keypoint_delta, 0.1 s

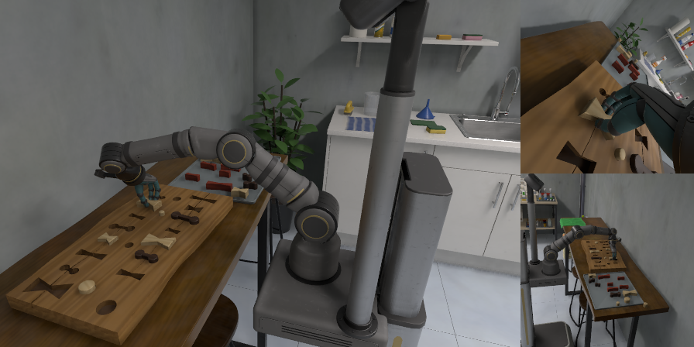R -331 528 900, 1 100 0, 41 -1 91, 11, tips 12 27 104, 20 50 105, 5 51 105. Base. Camera 580, 0 43 90, 100 -1 0

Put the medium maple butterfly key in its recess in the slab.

R500502500497500496501500504t500498500i500501500m500501500 B500500500
